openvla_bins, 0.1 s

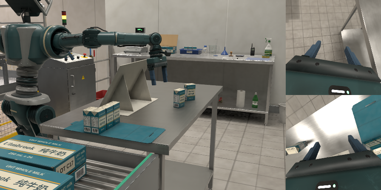R 84 -68 1519, 14 98 12, -60 18 -78, 92. L -542 -274 2239, 43 64 63, 73 16 -66, 78. Base. Camera 471, 0 -97 -23

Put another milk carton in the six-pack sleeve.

128 128 128 128 128 128 213 128 128 128 128 128 128 181 152 132 128
